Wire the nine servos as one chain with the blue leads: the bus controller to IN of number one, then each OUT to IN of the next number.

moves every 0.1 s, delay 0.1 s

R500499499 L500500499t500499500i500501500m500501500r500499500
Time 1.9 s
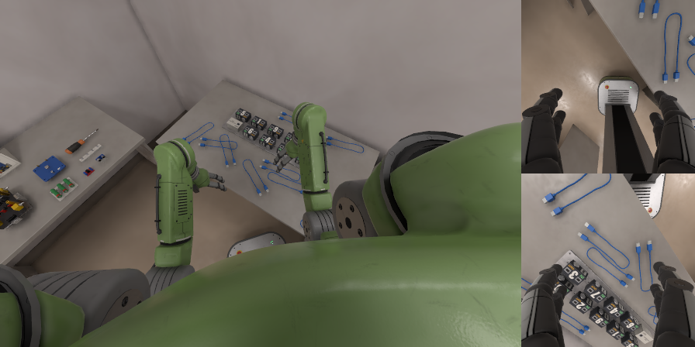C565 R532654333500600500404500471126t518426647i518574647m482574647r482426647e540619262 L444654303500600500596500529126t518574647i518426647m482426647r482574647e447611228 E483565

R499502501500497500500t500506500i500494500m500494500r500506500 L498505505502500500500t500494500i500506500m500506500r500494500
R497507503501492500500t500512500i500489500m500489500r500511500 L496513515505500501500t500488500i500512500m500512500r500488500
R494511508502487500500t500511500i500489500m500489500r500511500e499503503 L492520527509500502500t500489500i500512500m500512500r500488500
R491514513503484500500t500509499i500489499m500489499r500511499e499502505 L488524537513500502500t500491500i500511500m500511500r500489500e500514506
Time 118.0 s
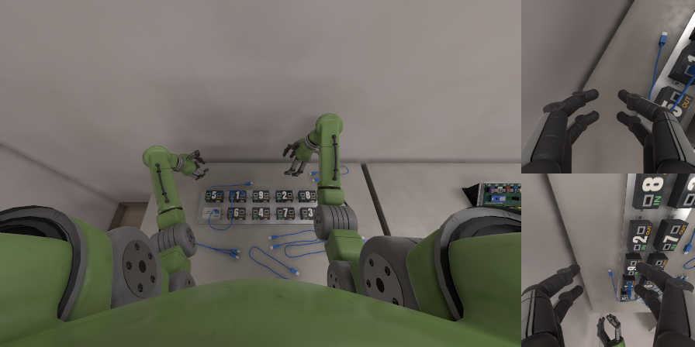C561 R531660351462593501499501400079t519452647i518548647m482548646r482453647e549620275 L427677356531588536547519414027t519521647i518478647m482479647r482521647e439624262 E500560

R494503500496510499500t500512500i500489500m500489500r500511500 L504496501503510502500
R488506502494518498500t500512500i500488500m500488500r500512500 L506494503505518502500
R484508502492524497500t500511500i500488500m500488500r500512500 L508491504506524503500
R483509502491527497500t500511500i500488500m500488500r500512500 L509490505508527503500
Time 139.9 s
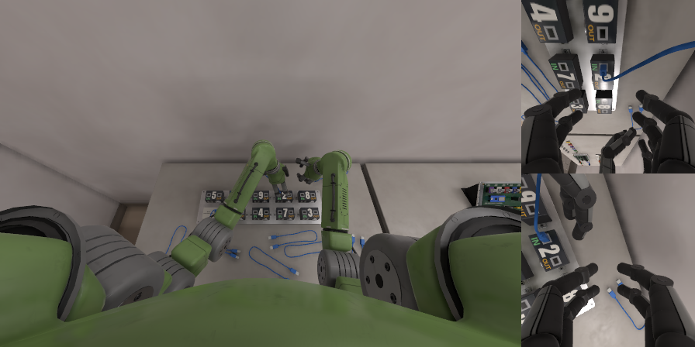C561 R548671347485590541532466588026t519478647i518521646m482521646r482479646e547623245 L524672332538593499502500600079t519548647i518453647m482453647r482547647e462629267 E500560

L493469500
L494469499e502492506
L494471499e502493507
L495476499
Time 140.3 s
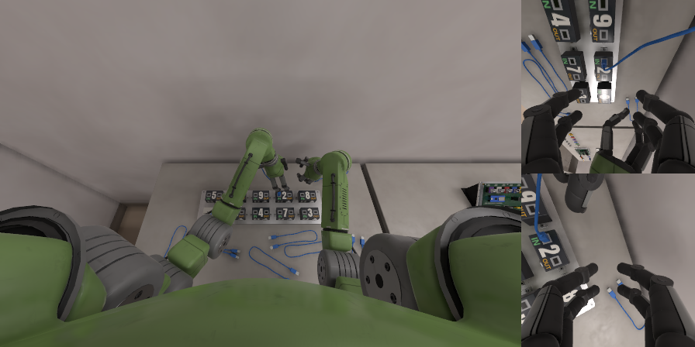C561 R549670347485590541532466588026t519478647i518521646m482521646r482479646e547623245 L521658332538592499502500600080t519548647i518452647m482452647r482548647e463625268 E500560

L496482500
L498491499
hold
hold
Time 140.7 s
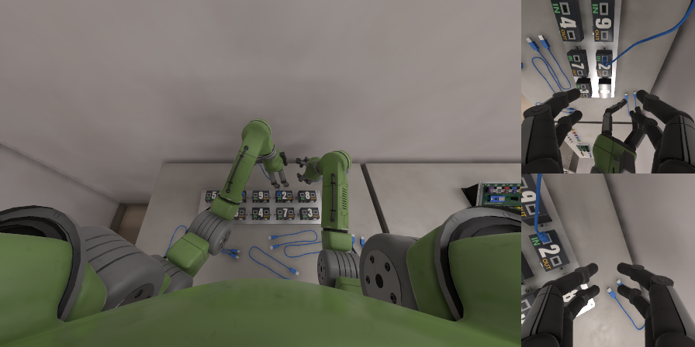C561 R549671347485590541532466588026t519478647i518521646m482521646r482479646e547623245 L520651332538593499502501600080t519548647i518452647m482452647r482548647e463623270 E500560

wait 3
L499500499
L499501499
hold
hold
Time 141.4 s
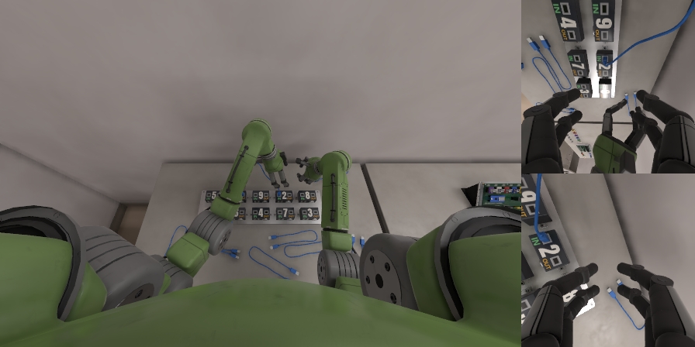C561 R549671347485590541532466588026t519478647i518521646m482521646r482479646e547623245 L520651332538593498503501600080t519548647i518452647m482452647r482548647e463623270 E500560

L500499499
hold
B493497500
B481492500
R501498496500500500500 B468487500
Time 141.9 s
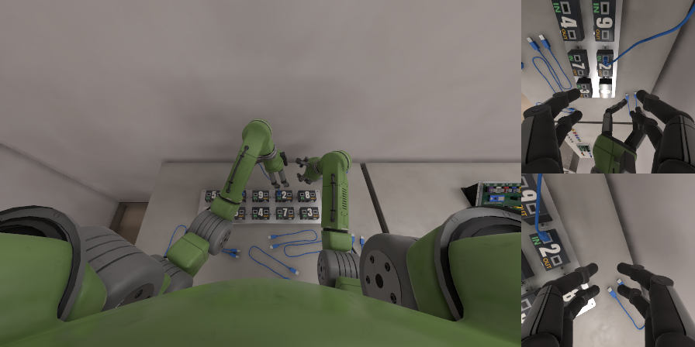C561 R549671346485590540532466588026t519478647i518521646m482521646r482479646e548623244 L520651331538592498503501600080t519548647i518452647m482452647r482548647e463623269 E500560

B457482500
B449479500
R502498496 B445477501
B444477501
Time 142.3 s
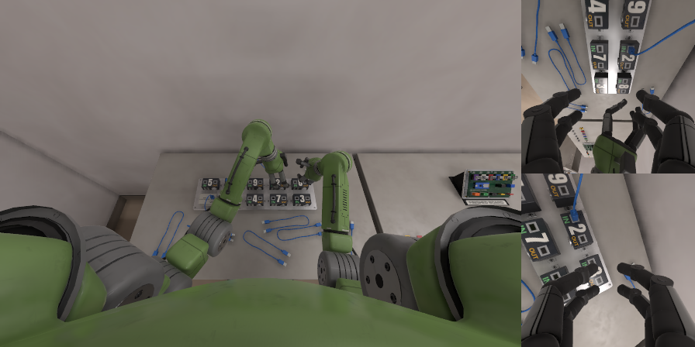C561 R549670346485590541532466588026t519478647i518521646m482521646r482479646e546623247 L520651331538592499503500600080t519548647i518452647m482452647r482548647e462623272 E500560

B447478501
B454481500
B463485500
B474490500
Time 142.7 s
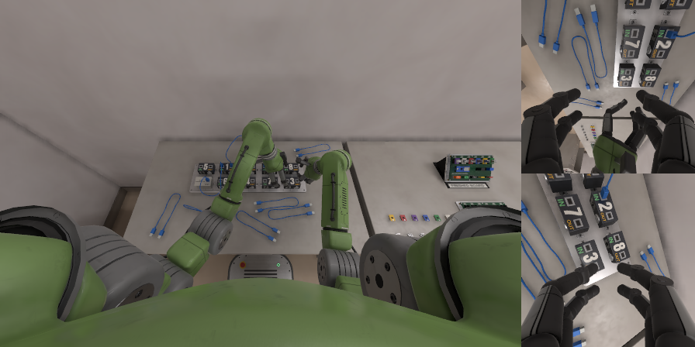C561 R548670348485590541532466588026t519478647i518521646m482521646r482479646e546623249 L519651333538593499503500600080t519548647i518452647m482452647r482548647e461623274 E500560

B487495500
hold
hold
hold
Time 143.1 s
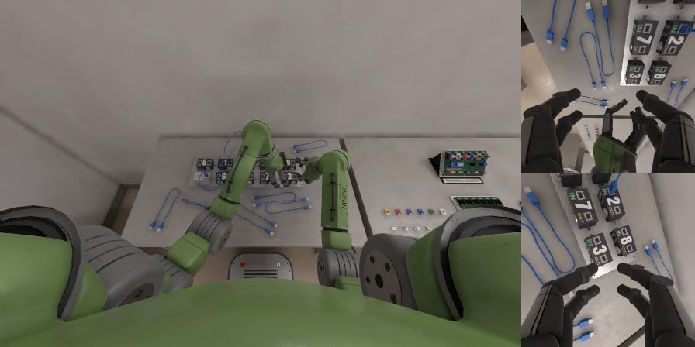C561 R548670348485590541532465588026t519478647i518521646m482521646r482479646e547623247 L519651333538593499502500600080t519548647i518452647m482452647r482548647e462623272 E500560

hold
hold
hold
hold
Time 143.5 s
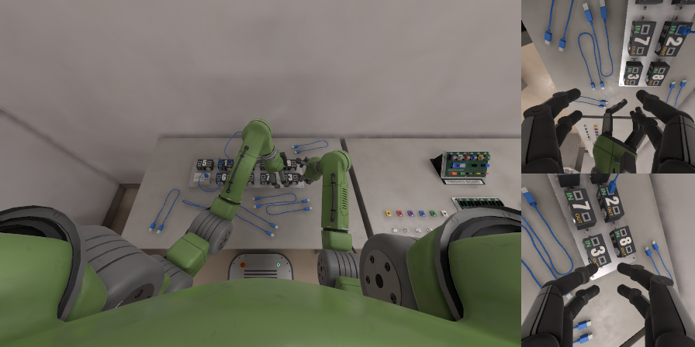C561 R549671346485590540532466588026t519478647i518521646m482521646r482479646e547623245 L520651332538593498503501600080t519548647i518452647m482452647r482548647e463623270 E500560

hold
hold
R502505495498497497500 L500503494504502498500
R506511487495492494500 L503507483509505495500
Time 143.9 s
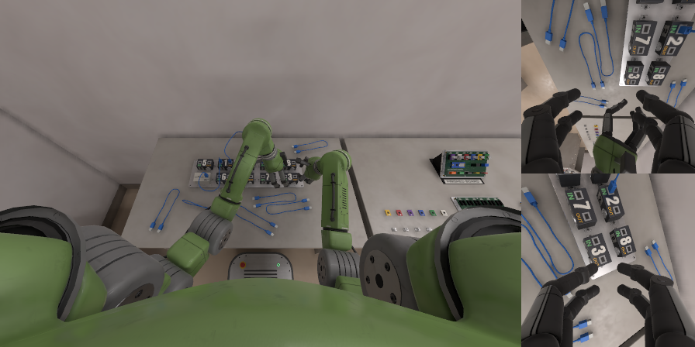C561 R549671347485590540532466588026t519478647i518521646m482521646r482479646e547623246 L520651332538592499503500600080t519548647i518452647m482452647r482548647e463623270 E500560

R511518477492486491500 L505513470515509492500
R515525471489482488500 L507517461521512490500
R517530469487480487500 L508519457524513490500
R516532471486479488500 L508520458525512490500
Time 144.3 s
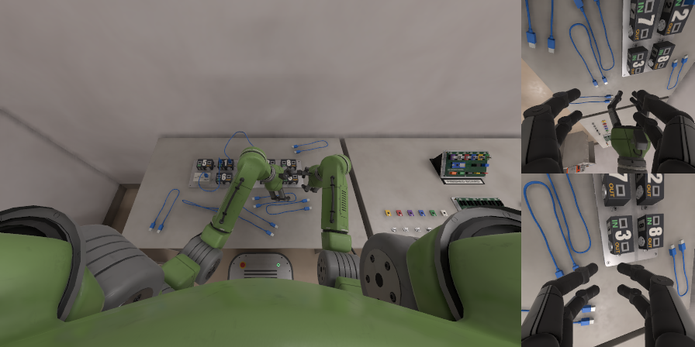C561 R554680337491597525507476597026t519478647i518521646m482521646r482479646e547623245 L523657320550585515516474595080t519548647i518452647m482452647r482548647e455633254 E500560

R512534477487481490500 L507522461524511491500
R509533484489485493500 L507522463524510492500t500497500i500502500m500502500r500498500
R505526491493492496500 L507521465525509493500t500492500i500507500m500507500r500492500
R502516496 L506521465524508494500t500488500i500511500m500511500r500489500
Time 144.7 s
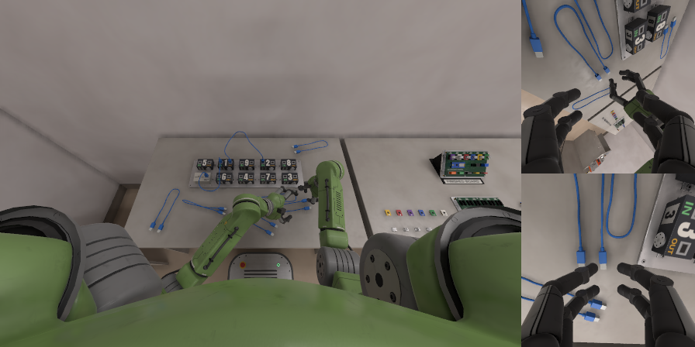C561 R560695327500600506479494598026t519478647i518521646m482521646r482479646e548626247 L527666304563570534525440576078t519547647i518453647m482453647r482547647e437637230 E500560

R500507498 L506520467523507494500i500511500m500511500r500489500
L506519470521506495500t500489500i500512500m500512500r500488500
L505514477516505496500t500488500i500512500m500512500r500488500
L504509485511503497500t500488500i500513500m500513500r500488500
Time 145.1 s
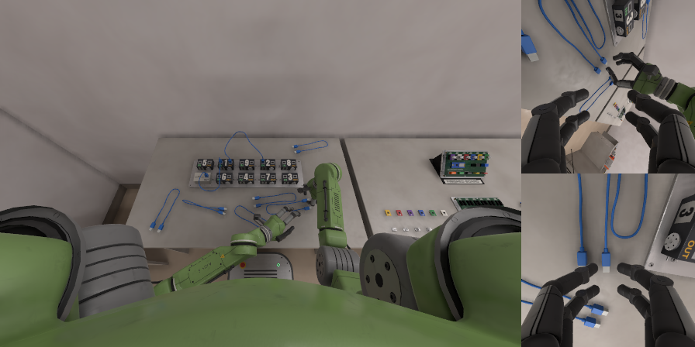C561 R560698327500600505479495598026t519478647i518521646m482521646r482479646e548627248 L529673291571552548526418550051t519533647i518466647m482466647r482534647e419634225 E500560

L503506492506501498500t500496499i500506499m500506499r500495499
L502503495502501499500t500485495i500521493m500521493r500479493
Lt500497500i500504500m500504500r500496500
Lt500492498i500511497m500511497r500489497
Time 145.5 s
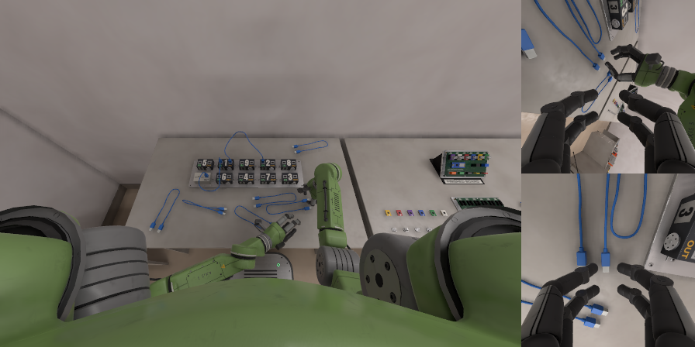C561 R560698327500600505479495598026t519478647i518521646m482521646r482479646e548627248 L530675288574546550525413543021t519519645i518482644m482482644r482518644e414633227 E500560

L500500499t500504502i500494503m500494503r500506503
hold
R500500500
R500500500500499500500
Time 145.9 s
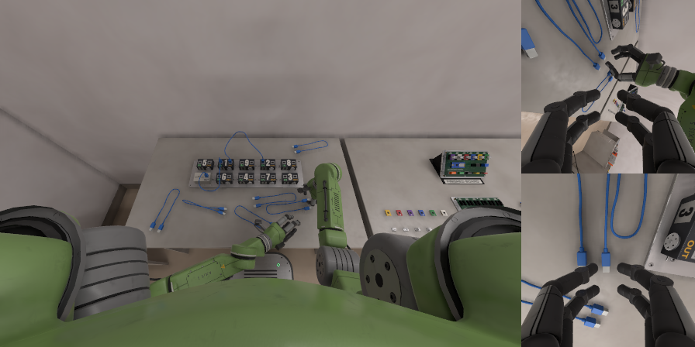C561 R560698327500600505479495598026t519478647i518521646m482521646r482479646e548627248 L530675288574546550525413543025t519520646i518480646m482480646r482520646e414633228 E500560

hold
hold
R501505499498501499500
R502511499495502499500
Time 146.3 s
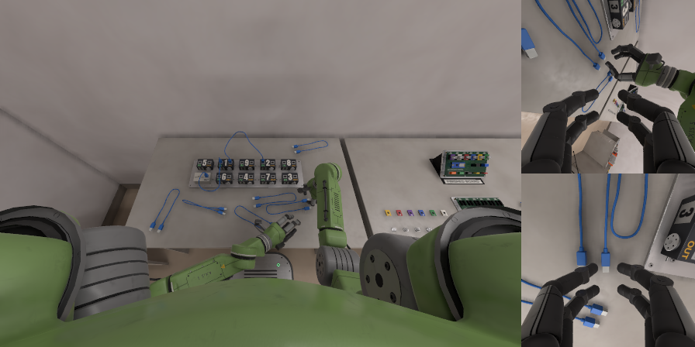C561 R560698327501600505478496598026t519478647i518521646m482521646r482479646e548627248 L530675288574546550525413543027t519521646i518479647m482478647r482521647e414633228 E500560

R502514499
R501514500
R500511499
R500506499
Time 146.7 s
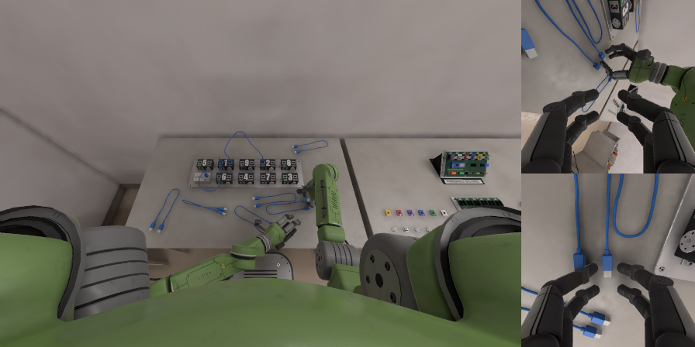C561 R561704327501600500480500598026t519478647i518521646m482521646r482479646e548627251 L530675288574546549525413543027t519521646i518479647m482478647r482521647e414633227 E500560

hold
hold
hold
R500500500t500505500i500496500m500496500r500505500
hold
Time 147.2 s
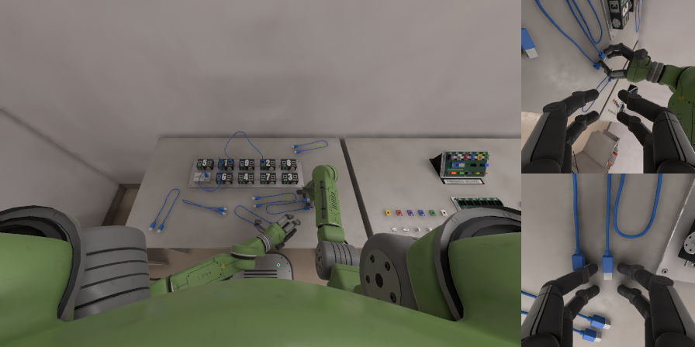C561 R561705327501600500480500598026t519478647i518521646m482521646r482479646e548628252 L530675288574546550525413543027t519521646i518479647m482478647r482521647e414633228 E500560

Rt500505500i500496500m500496500
Rt500505500i500496500m500496500r500505500
Rt500505500i500496500m500496500r500505500
Rt500505500i500496500m500496500r500505500
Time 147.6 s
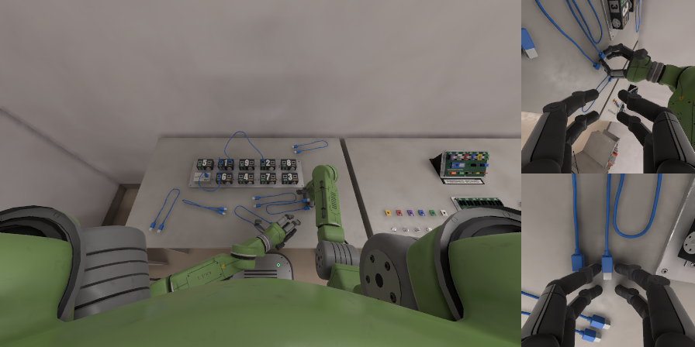C561 R561705327501600500480500598016t519484647i518517646m482517646r482484646e548628252 L530675288574546550525413543027t519521646i518479647m482478647r482521647e414633228 E500560

Rt500503500i500496500m500496500r500505500
Rt499500500i500501500m500496500r500505500
Rt500500499m500496500r500505500
Rm500496500r500505500
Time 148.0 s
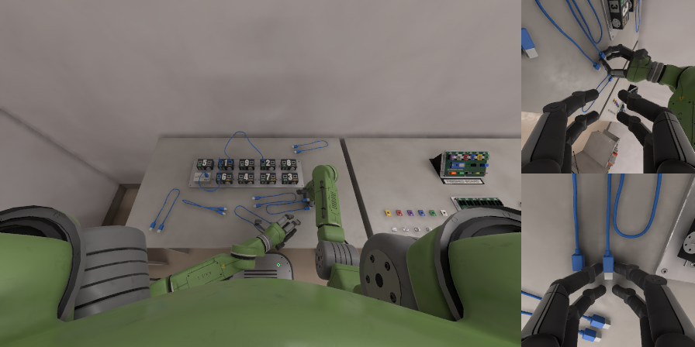C561 R561705327501600501480500598012t519487647i518515647m482513646r482490647e549628252 L530675288574546550525413543027t519521646i518479647m482478647r482521647e414633228 E500560

Rm500496500r500505500
Rm500496500
Rm500495500
Rt500505498i500493497m500493497r500508496
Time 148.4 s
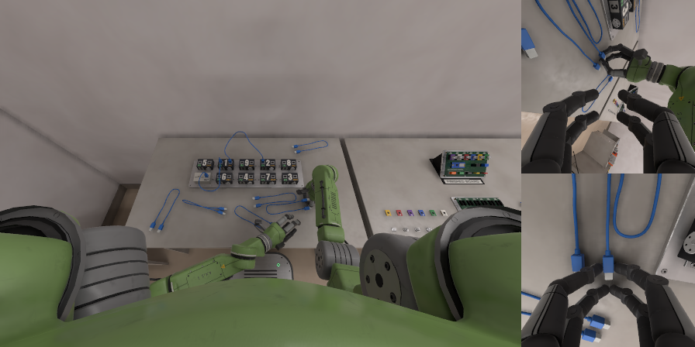C561 R561705327501600501480500598014t519486646i518516646m482509647r482494647e548628252 L530675288574546550525413543027t519521646i518479647m482478647r482521647e414633228 E500560

Rt500517492i500475488m500476486r500525485
Rt500527485i500462477m500463473r500538472
Rt500530482i500459473m500460469r500541467
hold
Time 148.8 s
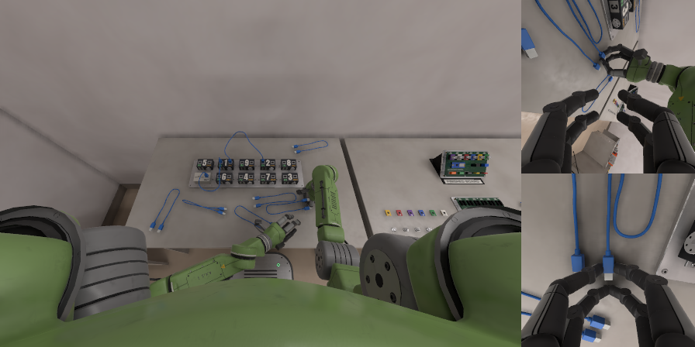C561 R561706327501600501480500598009t519488645i518513645m482506646r482496646e548628252 L530675288574546549525413543027t519521646i518479647m482478647r482521647e414633227 E500560

Ri500460474m500461470
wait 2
R500489500499499500500
R500478500498497500500
R500477499496493502500
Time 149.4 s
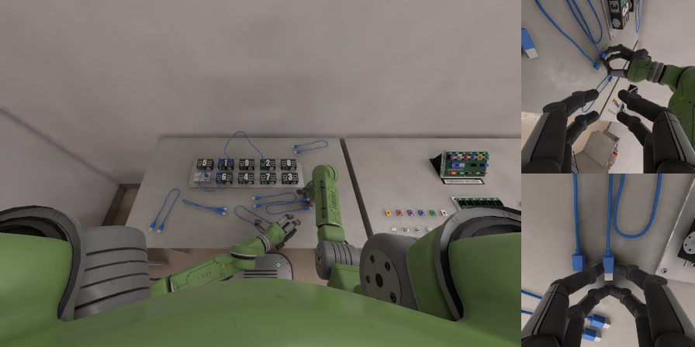C561 R561704327501600500479500598008t519489645i518513645m482506645r482497646e548627252 L530675288574546549525413543027t519521646i518479647m482478647r482521647e414633227 E500560

R500481497493488505500
R499483492491483508500
R498484488490480509500
R497487483489479510500
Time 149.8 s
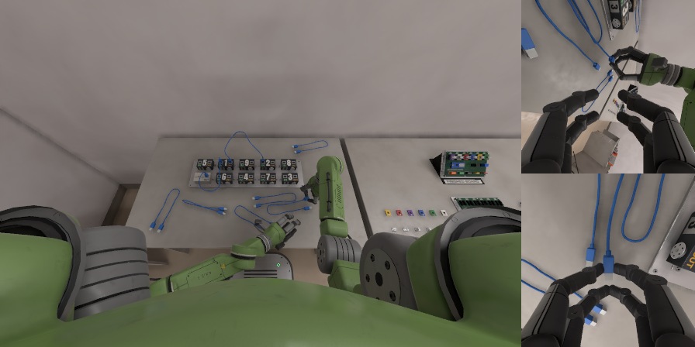C561 R560695325495600491463506593008t519489645i518513645m482506645r482497646e550624255 L530675288574546550525413543027t519521646i518479647m482478647r482521647e414633228 E500560

R496490480489479511500 L501500499
R496492478490479512500 L504500499
R496493477491480513500 L509501499
R496494477491481514500 L521504499
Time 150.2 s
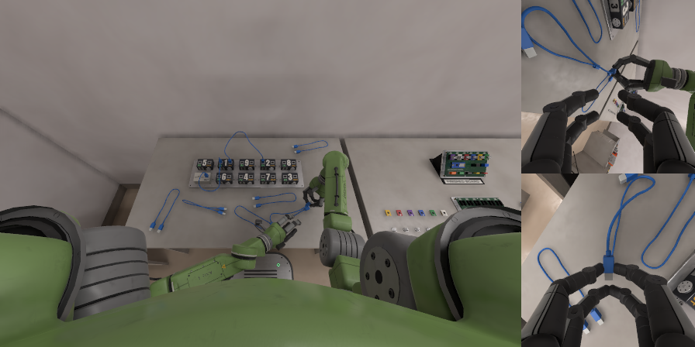C561 R558690317486595474435511575008t519489645i518513645m482506645r482497646e551621258 L531675288574546549525413543027t519521646i518479647m482478647r482521647e415633228 E500560

R496495478492482514500 L535507499
R497496482494485512500 L544508499
R497497486495489509500 L545508498
R498498492497494505500 L535506498
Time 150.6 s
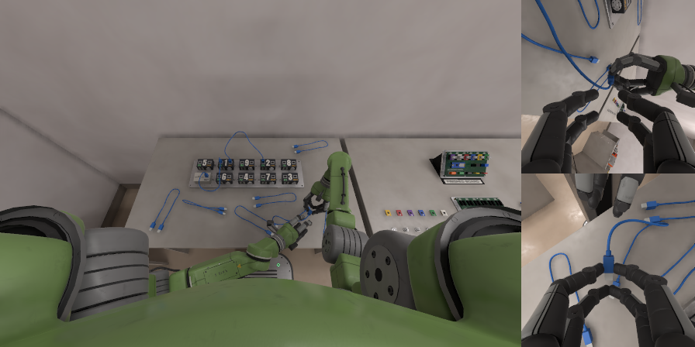C561 R557688307477588459416503555008t519489645i518513645m482506645r482497646e552618260 L545678288574546550525413543027t519521646i518479647m482478647r482521647e426638235 E500560

L522503498
R499499498499500501500 L509501498
L502500499
R499500499500500500500
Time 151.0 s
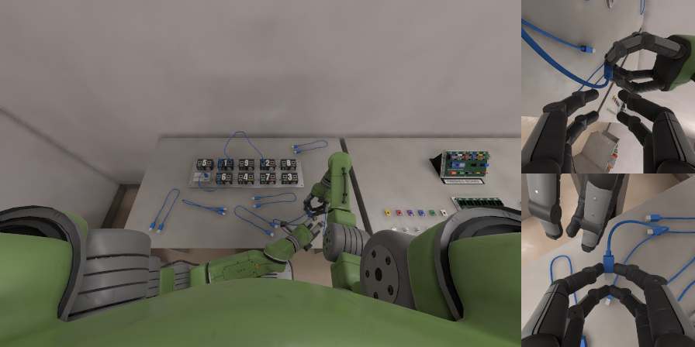C561 R556687305474586456413500550008t519489645i518513645m482506645r482497646e552617260 L555680288573546550525413543027t519521646i518479647m482478647r482521647e435641239 E500560

hold
hold
hold
hold
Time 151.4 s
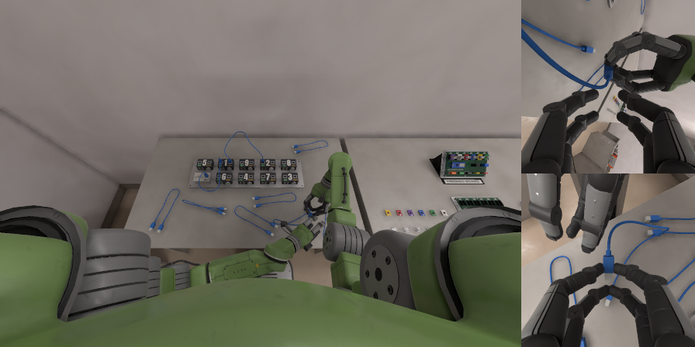C561 R556687305474586455413500550008t519489645i518513645m482506645r482497646e552617261 L556680288574546550525413543027t519521646i518479647m482478647r482521647e435641239 E500560

R499499499
L498501502500500501500
L497503508498501502500
L497505512498501502500
L497506514
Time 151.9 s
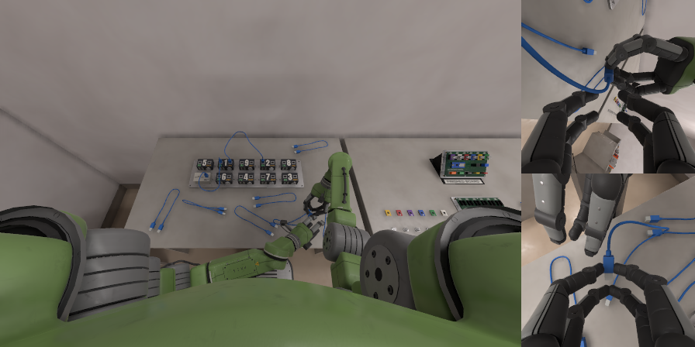C561 R556687305474586456414500550008t519489645i518513645m482506645r482497646e552617261 L555681289573548549527414544027t519521646i518479647m482478647r482521647e436641238 E500560

L497506513500500501500
L498505509
L499502505
hold
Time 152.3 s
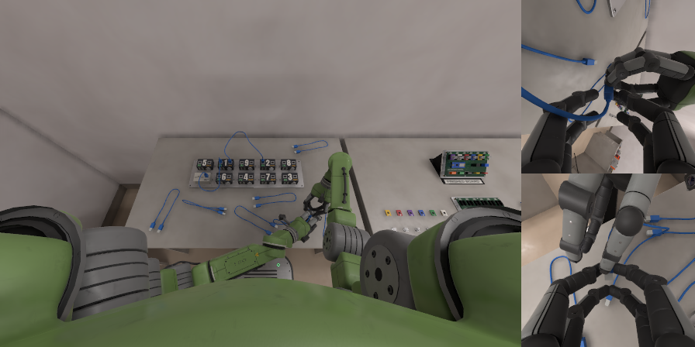C561 R556687305474586455414500550008t519489645i518513645m482506645r482497646e552617260 L554684295573549548528415545027t519521646i518479647m482478647r482521647e437641238 E500560

hold
L499500499t500498500i500503500m500503500r500497500
Lt500495500i500505500m500505500r500495500
Li500505500m500505500r500495500
Lt500495500i500505500m500505500r500495500
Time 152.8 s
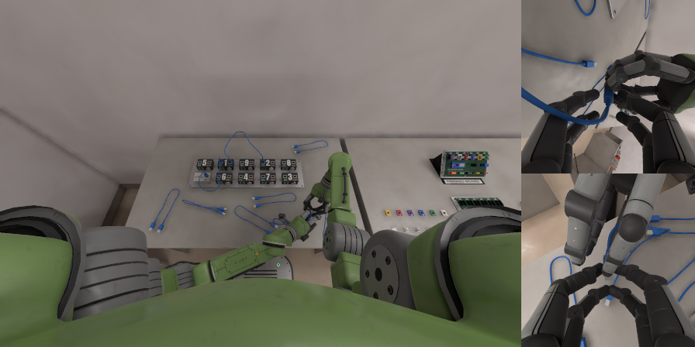C561 R556687305474586456414500550008t519489645i518513645m482506645r482497646e552617261 L554684296573549548528415545023t519519646i518481647m482480647r482519647e438641238 E500560

Lt500495500i500505500m500505500r500495500
Li500505500m500505500r500495500
Lt500495500i500505500m500505500r500495500
Lt500501500i500506500m500505500r500495500
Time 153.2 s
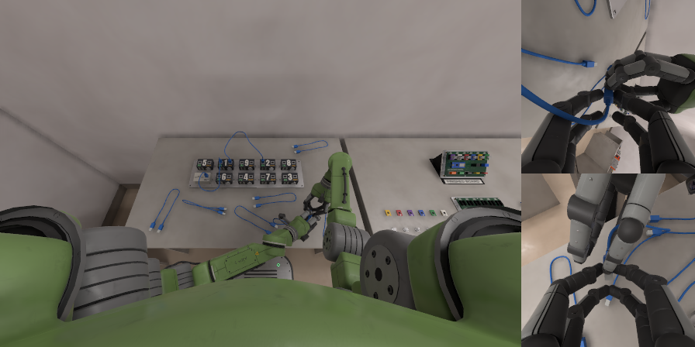C561 R556687305474586455414500550008t519489645i518513645m482506645r482497646e552617260 L554684296573549548528415545012t519514647i518486647m482486647r482514647e438641238 E500560

Li500501500m500505500r500495500
Li500500499m500506500r500495500
Lm500506500r500495500
Lm500506500r500494500
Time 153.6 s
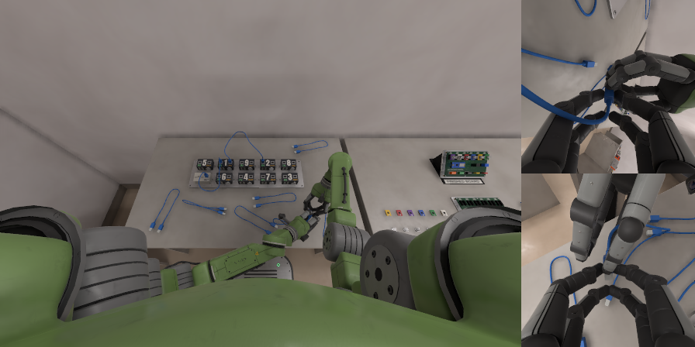C561 R556687305474586456414500550008t519489645i518513645m482506645r482497646e552617261 L554684296573550548529415545012t519515647i518487647m482492647r482508647e438641238 E500560

Lm500506500r500494500
Lt500499499i500502499m500503498r500497498
Lt500487495i500519492m500521489r500480489
Lt500475487i500534480m500535475r500465475
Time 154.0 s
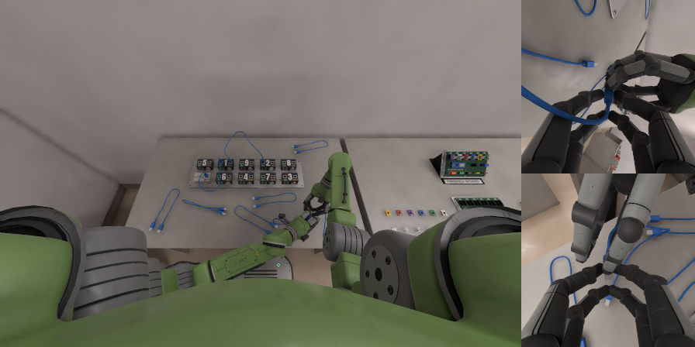C561 R556687305474586455414500550008t519489645i518513645m482506645r482497646e552617261 L554684296573549548528415545012t519515647i518487647m482494649r482507648e438641238 E500560

Lt500469481i500542470m500544464r500456465
Lm500543465
Lt500471482r500458466
hold
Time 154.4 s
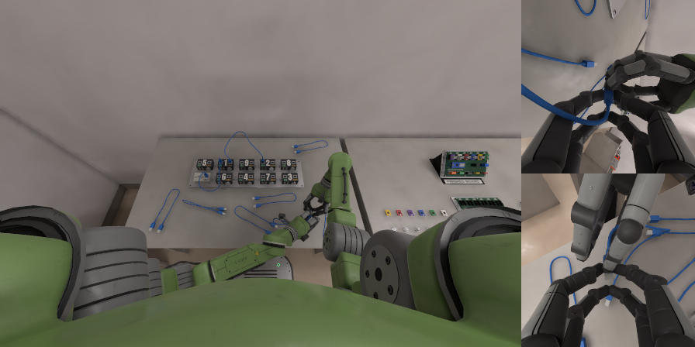C561 R556687305474586455414500550008t519489645i518513645m482506645r482497646e552617260 L554684296573549548528415545006t519511645i518489646m482496647r482505647e438641238 E500560

hold
Rt500515493i500478490m500478488r500523487
Rt500499500i500499500m500499500r500501500
Ri500501500m500501500r500499500
Rt500499500i500501500m500501500r500499500
Rt500499499i500501499m500501499r500499499
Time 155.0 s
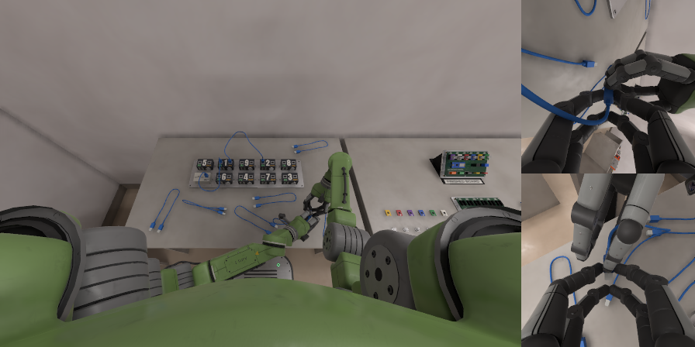C561 R556687305474586455414500550012t519487646i518516646m482508646r482495647e552617261 L554684296573549548529415545006t519511645i518489646m482496647r482505646e438641238 E500560

Rt500498499i500501499m500502499r500498499
Rt500494500i500505500m500508500r500491500
Ri500507500m500509500r500488500
Rt499497501i500505501m500507501
Ri500501501
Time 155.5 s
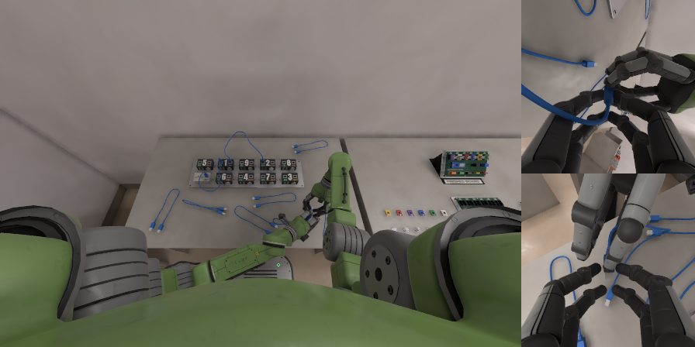C561 R556687305474586455413500550022t519482645i518520646m482514646r482488646e552617261 L554684296573549548529415545006t519511645i518489646m482496647r482505646e438641238 E500560

R502497504t500497501i500501501m500505501r500494501e502495505
R507491512i500499500m500504500e505488514 Le500498500
R511490518504500499500e505490512 L498499504498499500500e500500500
R511495519509501497500t500499500 L496498511494498501500e504503499
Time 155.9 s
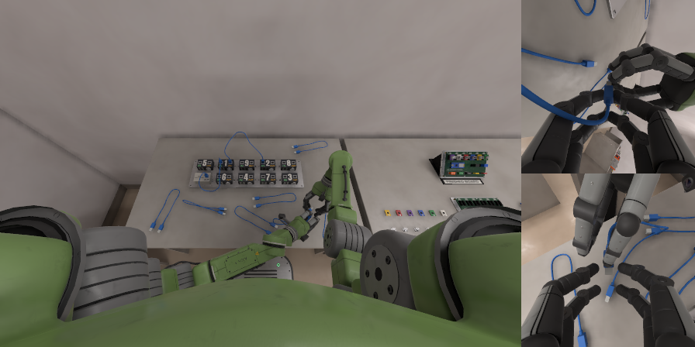C561 R557687308474586455413500550026t519479646i518522646m482520647r482480647e553615264 L554685296573549548528415544006t519511645i518489646m482496647r482505646e438641238 E500560

R513498519514502495500 L492495523488496502500
R516498521519502494500 L487493535481494503500
R516499521520503493500 L485491543477492503500
R515500519518503494500 L484491548474491504500
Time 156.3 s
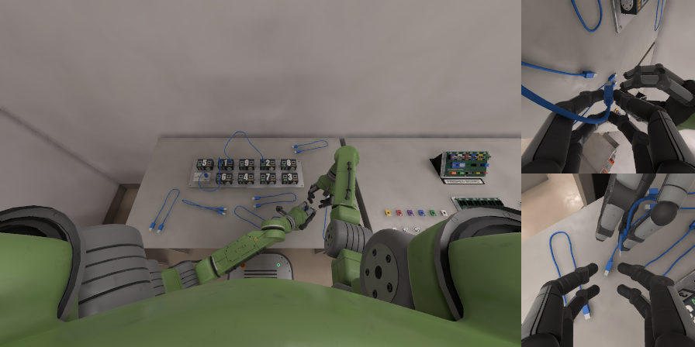C561 R564685317479594473415495552027t519478646i518522646m482521646r482479647e553617261 L551683305568559542527425560006t519511645i518489646m482496647r482505646e442641238 E500560

R511499513513501496500 L483491551474490506500
R505499506 L483491553474489507500
L483493552475487508500
L483494552476486509500
